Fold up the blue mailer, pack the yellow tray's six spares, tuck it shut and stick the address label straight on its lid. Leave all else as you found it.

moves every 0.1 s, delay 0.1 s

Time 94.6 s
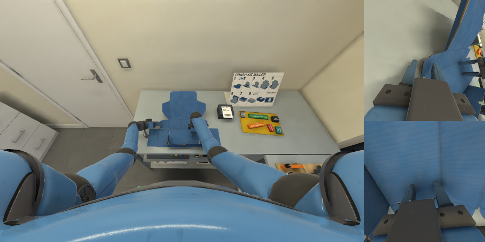C558 R524729360500600500499500600050e543644287 L455723379564560547577449461040e435645286 E500558

hold
L503501501
L507500501
L512499500
L515497499
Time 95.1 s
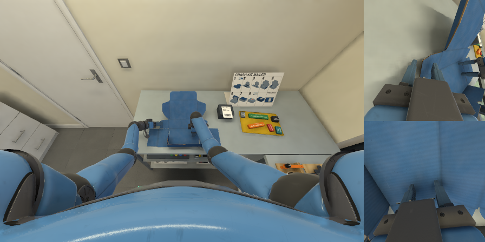C558 R524729360500600500499500600050e543644287 L457722379564560547577449461040e436646285 E500558

L512493495
L509489492500500500500
L511488491
L512488491500500501500
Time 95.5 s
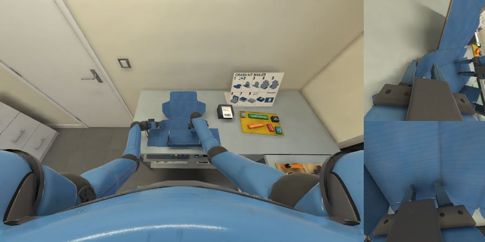C558 R524729360500600500499500600050e543644287 L461718376564561547577449461040e440650276 E500558

L514490492500498503500
L515493493500495506500
L515494495500493509500
L514495496499492510500
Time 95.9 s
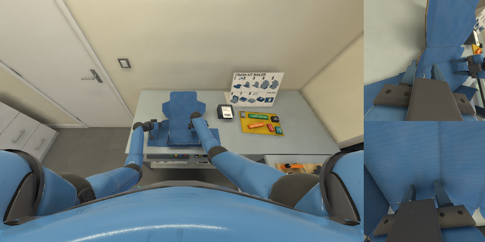C558 R524729360500600500499500600050e543644287 L467714372557565551582455465040e444654265 E500558

L515496497499492510500
L516498499500492510500
L516500500500492511500
L516500500500492511500
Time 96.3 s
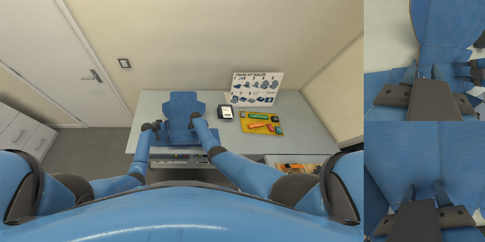C558 R524729360500600500499500600050e543644287 L474712370539573557592469477040e447655259 E500558

L517502501500492510500
L516504502500492510500
L516506504500493509500
L516508506499494507500
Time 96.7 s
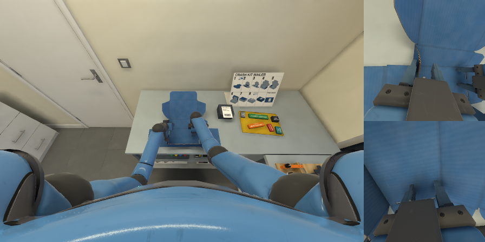C558 R524729360500600500499500600050e543644287 L481712370519577560598485488040e450655259 E500558

L515509508499496505500
L514510509500498503500
L513512510500498502500
L512514511
